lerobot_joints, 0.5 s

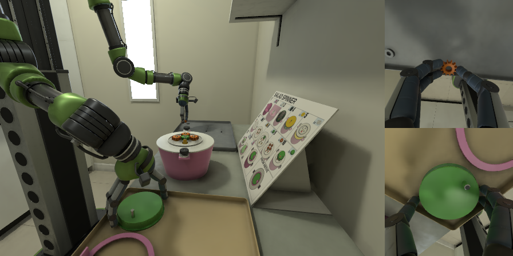R joints 14 5 70 41 -62 100, 509 -260 24, 0 0 -100, -64 -77 0, 116, tips 0 -67 145, 12 66 147, -12 66 147. L joints 37 6 79 35 -104 63, 421 400 77, 0 1 -100, 12 -99 -1, 25, tips 0 22 146, 12 -19 147, -12 -19 147. Torso joints 800. Base. Camera 727 -580 336, -24 93 -29, 97 25 -1
{"right_j1.pos": 13.8, "right_j2.pos": 5.1, "right_j3.pos": 70.0, "right_j4.pos": 41.0, "right_j5.pos": -62.0, "right_j6.pos": 99.9, "right_grip.pos": 92, "right_thumb_x.pos": 0.0, "right_thumb_y.pos": -67.1, "right_thumb_z.pos": 145.5, "right_index_x.pos": 11.5, "right_index_y.pos": 65.9, "right_index_z.pos": 146.9, "right_middle_x.pos": -11.5, "right_middle_y.pos": 65.7, "right_middle_z.pos": 146.6, "left_j1.pos": 36.6, "left_j2.pos": 5.8, "left_j3.pos": 78.6, "left_j4.pos": 34.6, "left_j5.pos": -103.8, "left_j6.pos": 62.6, "left_grip.pos": 20, "left_thumb_x.pos": 0.0, "left_thumb_y.pos": 22.5, "left_thumb_z.pos": 145.8, "left_index_x.pos": 11.5, "left_index_y.pos": -19.3, "left_index_z.pos": 147.0, "left_middle_x.pos": -11.5, "left_middle_y.pos": -19.3, "left_middle_z.pos": 146.9, "t1.pos": 799.8, "forward.pos": 0.0, "left.pos": 0.0, "turn_left.pos": 0.0}

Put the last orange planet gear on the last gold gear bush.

{"right_j1.pos": 13.8, "right_j2.pos": 5.1, "right_j3.pos": 70.0, "right_j4.pos": 41.0, "right_j5.pos": -62.0, "right_j6.pos": 99.9, "right_grip.pos": 92, "right_thumb_x.pos": 0.0, "right_thumb_y.pos": -67.2, "right_thumb_z.pos": 145.4, "right_index_x.pos": 11.5, "right_index_y.pos": 65.4, "right_index_z.pos": 147.3, "right_middle_x.pos": -11.5, "right_middle_y.pos": 65.3, "right_middle_z.pos": 147.1, "left_j1.pos": 17.4, "left_j2.pos": 0.1, "left_j3.pos": 92.6, "left_j4.pos": 39.5, "left_j5.pos": -95.4, "left_j6.pos": 86.9, "left_grip.pos": 8, "left_thumb_x.pos": 0.0, "left_thumb_y.pos": 17.4, "left_thumb_z.pos": 144.6, "left_index_x.pos": 11.5, "left_index_y.pos": -15.0, "left_index_z.pos": 145.9, "left_middle_x.pos": -11.5, "left_middle_y.pos": -15.2, "left_middle_z.pos": 145.9, "t1.pos": 799.8, "forward.pos": 0.1, "left.pos": -0.1, "turn_left.pos": 0.0}
